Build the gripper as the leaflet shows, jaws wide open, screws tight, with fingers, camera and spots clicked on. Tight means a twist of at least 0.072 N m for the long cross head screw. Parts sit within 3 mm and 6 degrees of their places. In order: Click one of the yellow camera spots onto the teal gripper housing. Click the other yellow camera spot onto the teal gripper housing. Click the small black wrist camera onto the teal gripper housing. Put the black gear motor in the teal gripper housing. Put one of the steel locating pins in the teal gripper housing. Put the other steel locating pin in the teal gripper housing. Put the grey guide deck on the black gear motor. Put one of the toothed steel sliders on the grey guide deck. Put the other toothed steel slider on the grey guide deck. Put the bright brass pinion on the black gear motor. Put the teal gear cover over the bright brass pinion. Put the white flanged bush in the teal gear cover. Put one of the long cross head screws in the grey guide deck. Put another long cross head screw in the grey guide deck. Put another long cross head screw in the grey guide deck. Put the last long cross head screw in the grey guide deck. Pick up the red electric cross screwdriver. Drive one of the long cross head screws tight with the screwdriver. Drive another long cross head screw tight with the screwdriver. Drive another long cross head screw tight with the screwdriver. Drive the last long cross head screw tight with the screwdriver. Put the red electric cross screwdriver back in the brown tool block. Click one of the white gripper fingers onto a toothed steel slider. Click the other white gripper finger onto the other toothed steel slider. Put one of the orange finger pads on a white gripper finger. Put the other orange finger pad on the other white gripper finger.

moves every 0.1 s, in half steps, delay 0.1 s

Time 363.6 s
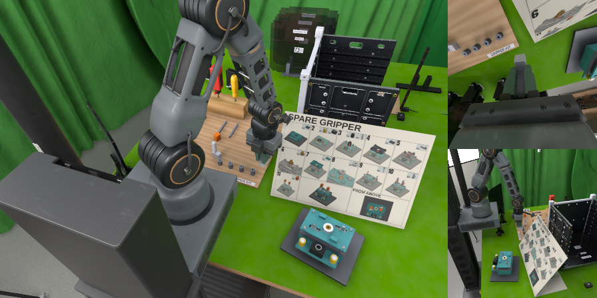C545 R519672406499600500580501440011e490545386

R584500418
R581500416
R578502413498498499500
R576502412
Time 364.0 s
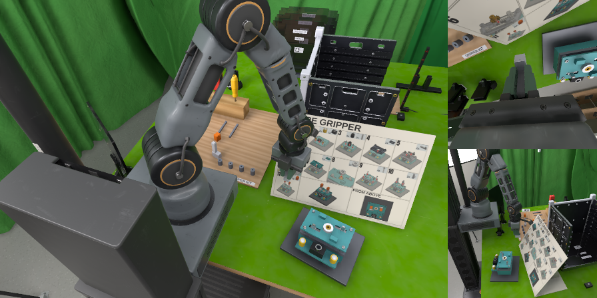C545 R534672391499600501580501440011e499547376

R573502410498498501500
R570502407
R568502405
R565504404499498498500
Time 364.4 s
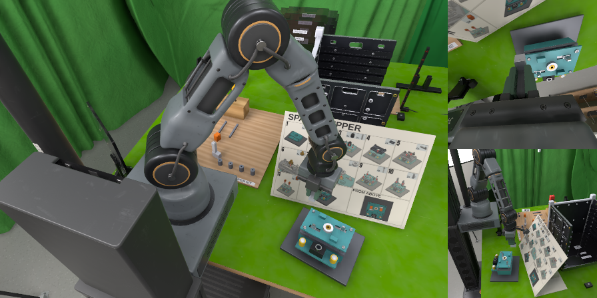C545 R551673370499600501581501441011e506550367

R562510407
R553520418498498501500
R541526435498498501500
R523524463
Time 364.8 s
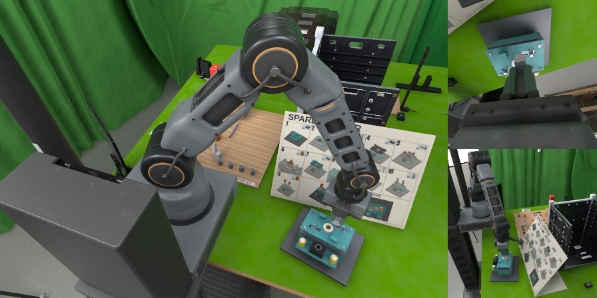C545 R562675353499600501582501442011e513555357

R507516486
hold
hold
hold
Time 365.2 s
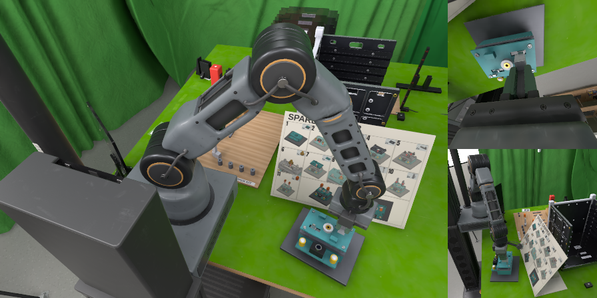C545 R564678350499600500582501443011e516559355

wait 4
R499502498
R499506498
R500512500
R500518500
R500520500
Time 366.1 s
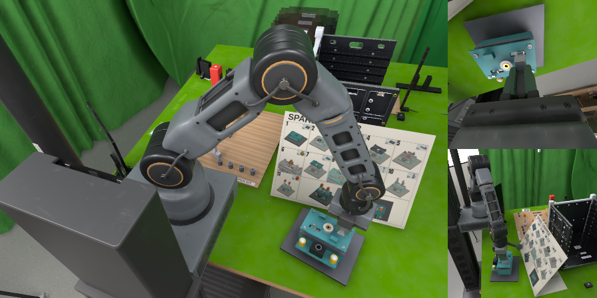C545 R564680349499600500582501443011e517559354

R500520500
R500518500
R500516500
hold
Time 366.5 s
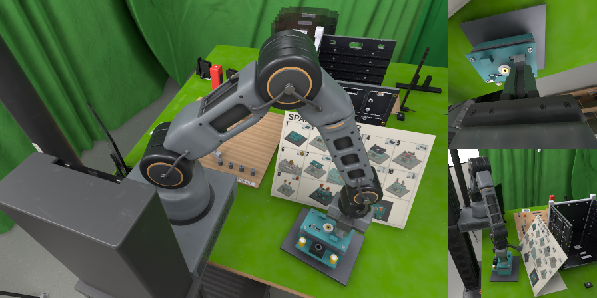C545 R564683349500600501582501443011e519561354

hold
R500508500
R500504500
R500500500
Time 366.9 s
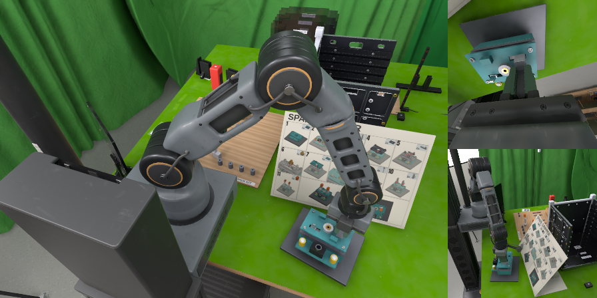C545 R564683349500600501582501443011e519562354

R500496500
hold
hold
R500500500
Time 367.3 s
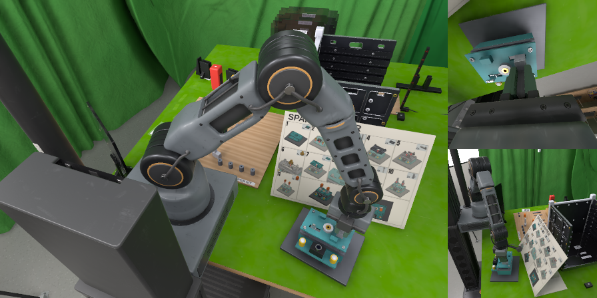C545 R564683349499600500582501443011e519561354

R500502500500500500511
hold
hold
hold
R500498500
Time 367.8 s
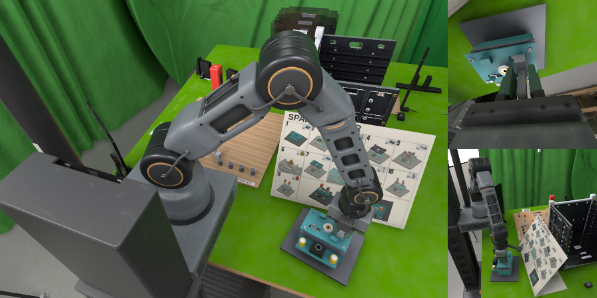C545 R564683349499600500582501443022e519562354

R500484500
R500466500
R500446500
R495436505500498500500
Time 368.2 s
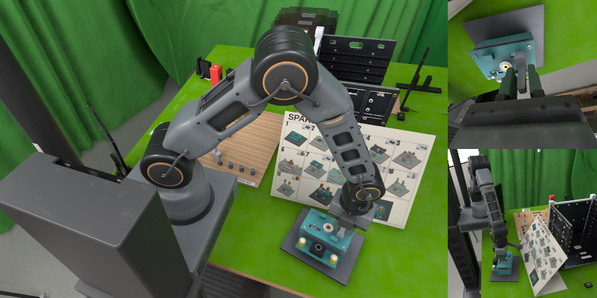C545 R564678349499600500582501443022e517559354

R475438530500488500500
R451454557500478500508
R433480576501470502500
R427504584501466502500
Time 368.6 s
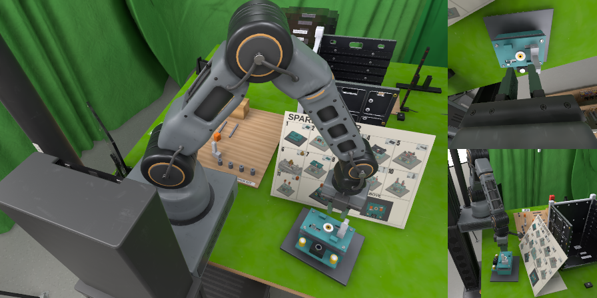C545 R557667357500600500588500452022e507551358

R426516586500464500500
R424520587500464500500
R422520587500464500500
R424520587502464501500
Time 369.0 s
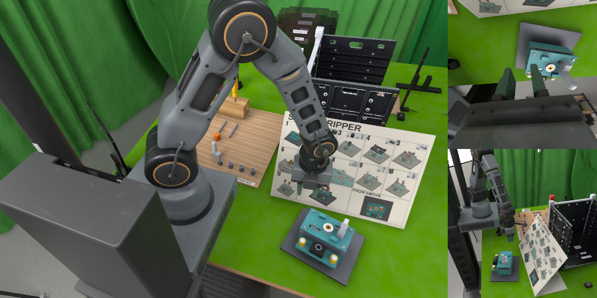C545 R541670375499600499597500476030e501546367

R424522587502464501500
R424522587501464502500
R424522587500464500500
R424520587502464499500
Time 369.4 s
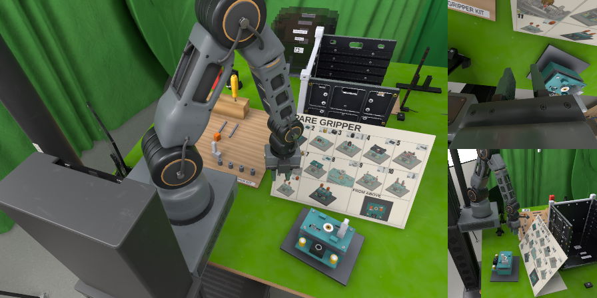C545 R526674393499600499600501502030e497546377

R424520587502464501500
R424520587502466501500
R424522589501466502500
R424522589500464500500
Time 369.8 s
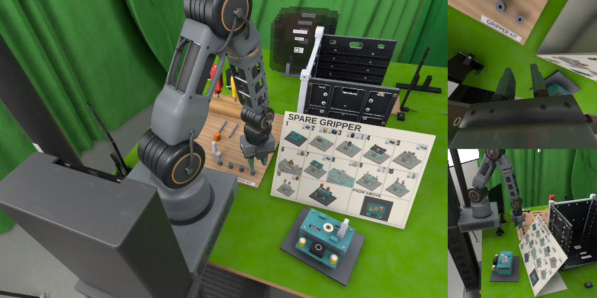C545 R510678410500600499596500527030e492547390

R422522589502464499500
R422520587502464501500
R422520587501464502500
R424520587501464502500
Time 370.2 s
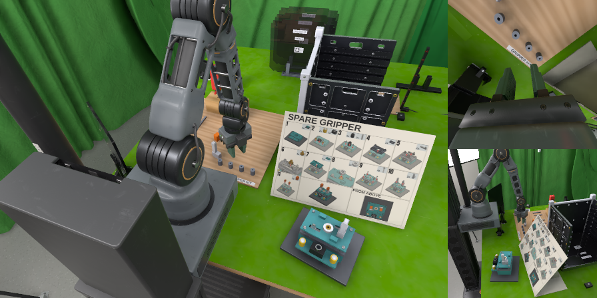C545 R494682428500600499586500551030e483551403

R424520587501464502500
R429520583502466501500
R440518570502472501500
R456512551500480500500
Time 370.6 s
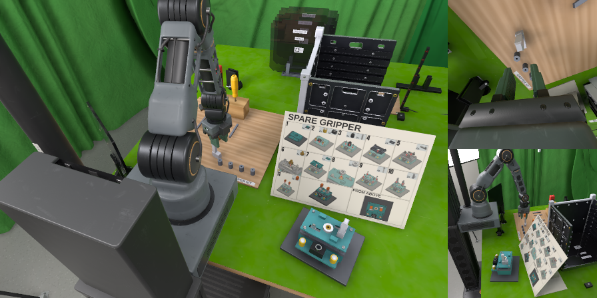C545 R478687445500600499571501571030e473557414

R476506527500490500500
hold
hold
hold
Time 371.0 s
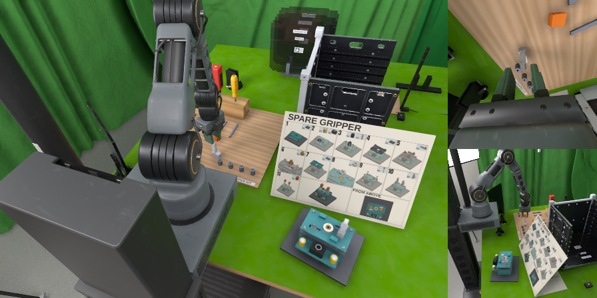C545 R474688450500600499566501575030e469560418

hold
R501514502
R501530502
R501552502
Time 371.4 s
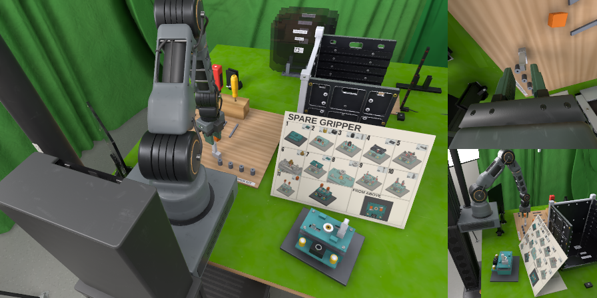C545 R474690450500600499566501575030e469560418

R500564500
R500562500
R500550500
R500528500
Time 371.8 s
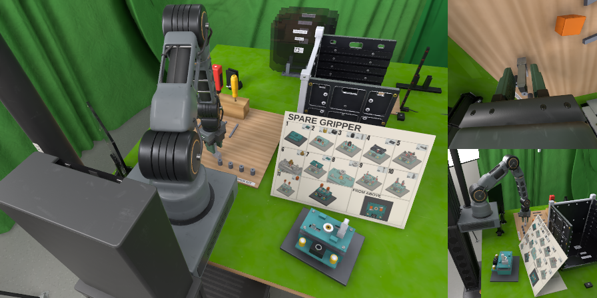C545 R474702451500600499566501575030e470570426

hold
R500500500
R499500498501500502470
hold
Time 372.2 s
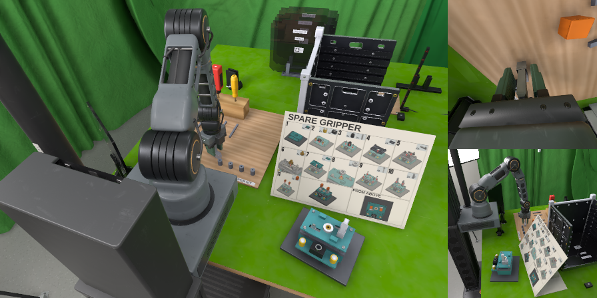C545 R474704451500600499566501575030e471573428

hold
hold
hold
hold
hold
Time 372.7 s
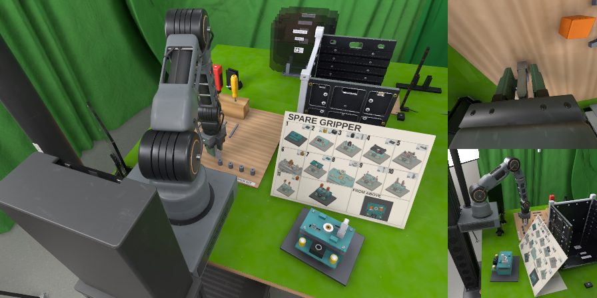C545 R474704450499600499566501575025e471573427

hold
hold
hold
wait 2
R500482500
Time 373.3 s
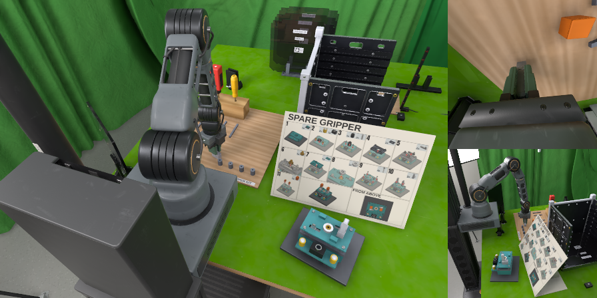C545 R474704450499600499566501575011e471573427

R503462497
R519446478500510500500
R536440455500520500500
R553450436500530500500
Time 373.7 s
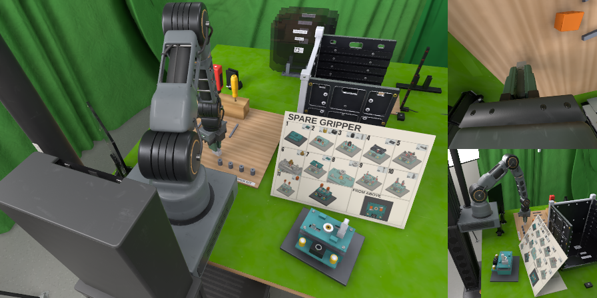C545 R475698449499600500568501573011e472567423

R564464423499536498500
R569476417499538498500
R570480415498538501500
R572482413498538501500
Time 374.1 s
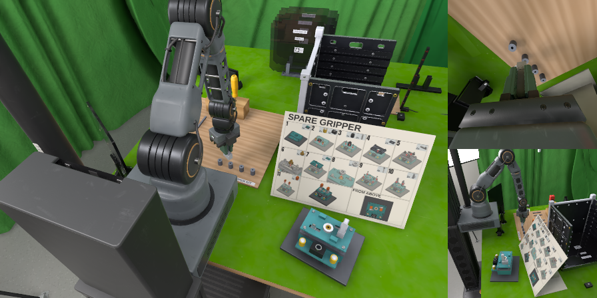C545 R486689436500600500582500558011e480557412

R572482413500540500500
R570482415499540498500
R570482415499540498500
R572484414498538501500
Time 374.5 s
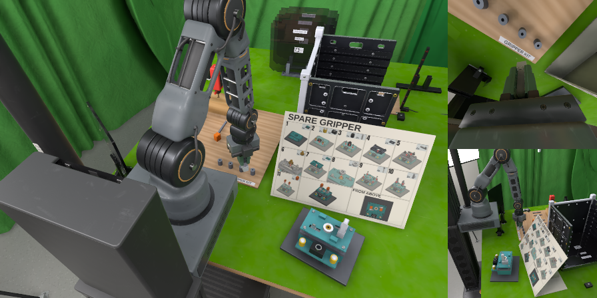C545 R503685416499600500596501529011e491552400

R572484413498538501500
R572482413498540499500
R572482413498540499500
R572482414499540498500
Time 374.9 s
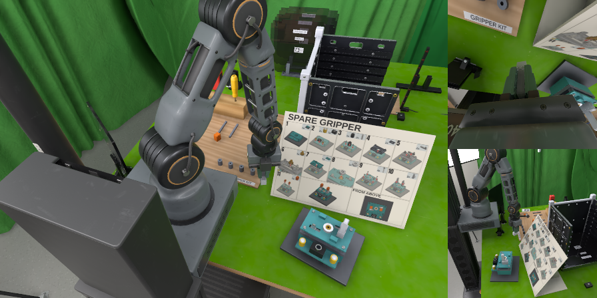C545 R517681398499600500600501501011e499549385

R572482414500540500500
R572482413498538501500
R574482412498538501500
R572484414498540499500
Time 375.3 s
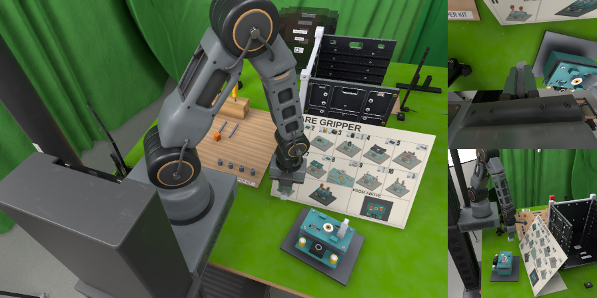C545 R532677380499600501596502472011e503548372

R571488417498540499500
R561502426500534500500
R549514442500526500500
R529516468
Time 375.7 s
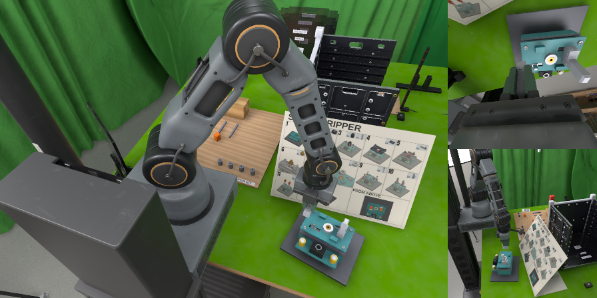C545 R546675363499600501585502447011e507550362

R511512489498504499500
R502508499
hold
hold
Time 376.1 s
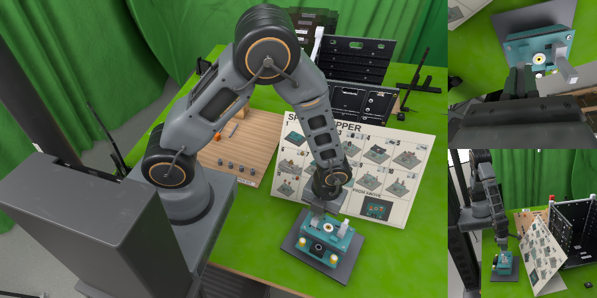C545 R549678359499600501582501442011e510553360

hold
R500502500
R500506500
R500512500
R500518500
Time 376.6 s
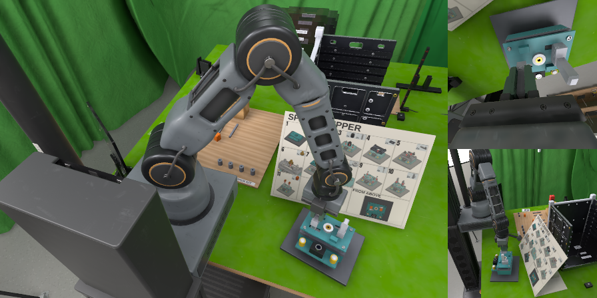C545 R550679359499600500582501442011e511553360

R500520500
R500520500
R500518500
R500514500
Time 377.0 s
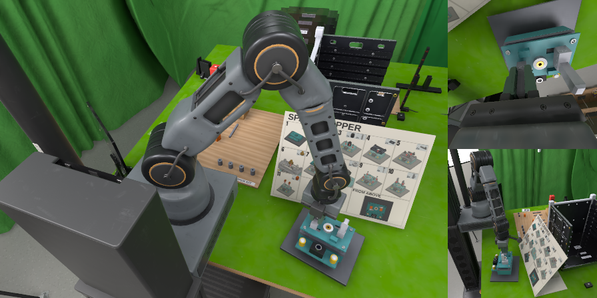C545 R550683359499600500582501442011e514556360

R500514500
hold
R500508500
R500502500
R500498500
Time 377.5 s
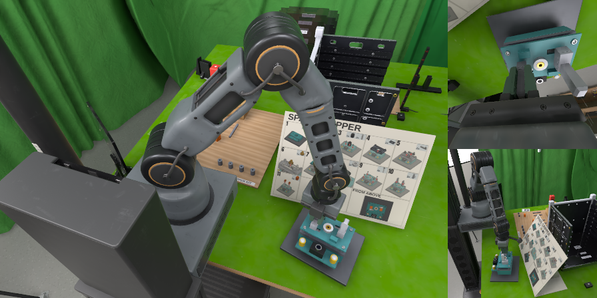C545 R550683359499600500582501442011e514556360

R500496500
hold
R500496500
hold
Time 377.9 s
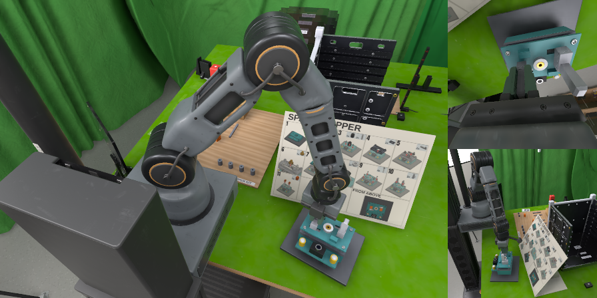C545 R550683359500600501582501442011e514556360

hold
R500498500
R500500500500500500511
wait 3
R500498500
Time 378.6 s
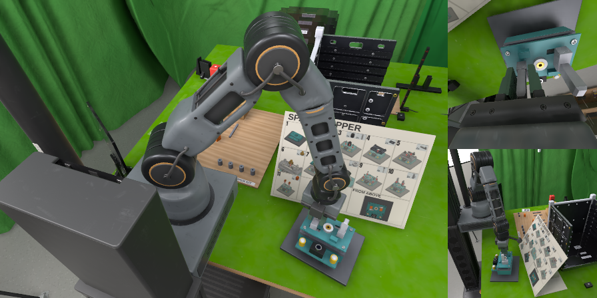C545 R550683359500600501582501442022e514556360

R500484500
R500466500
R498448501
R497436505
